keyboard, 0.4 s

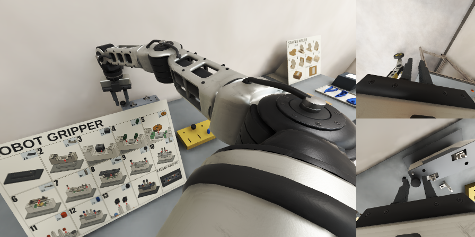R -255 371 537, 0 100 0, 97 0 26, 34. L -565 271 -299, 0 100 0, -52 1 85, 18. Base. Head -55 41. Camera 503, 0 66 75, 100 0 0

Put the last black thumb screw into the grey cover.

R> d7 r21 s2
